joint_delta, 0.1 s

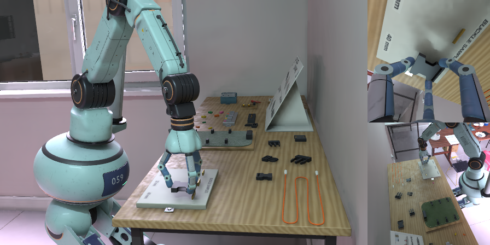R joints 25 25 104 7 42 -47, 416 -208 52, 0 0 -100, 96 29 0, 58, tips 0 -41 147, 29 16 148, -33 18 149. Torso joints 184. Base. Camera 961 -1192 482, -47 85 -23, 88 47 -5

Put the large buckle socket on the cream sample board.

R500503501500495499485t500502500i493498499m505499499
